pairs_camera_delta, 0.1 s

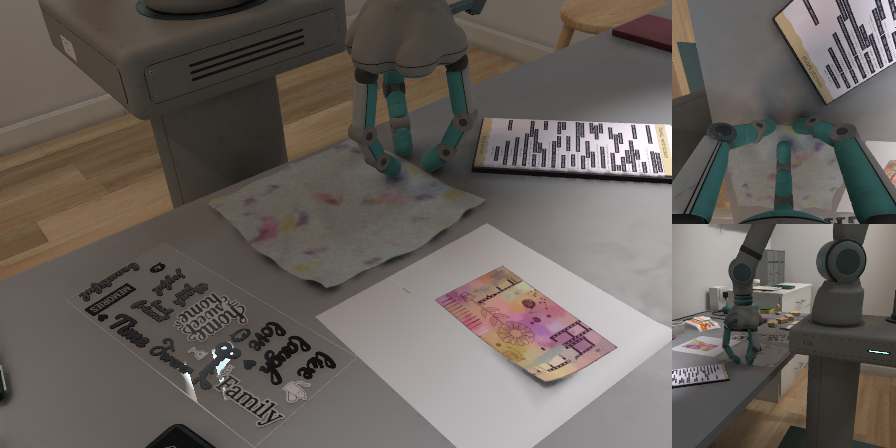R 79 -78 773, 8 82 57, 15 56 -82, 28, tips 0 -24 179, 21 12 179, -21 12 179. Camera 404, -9 -82 -57

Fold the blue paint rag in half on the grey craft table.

position x=+1 y=+5 z=+3 rotation rx=-0.1 ry=+0.2 rz=-0.2 grip=+1 index index_x=+0 index_y=+0 index_z=+0 middle middle_x=+0 middle_y=+0 middle_z=+0
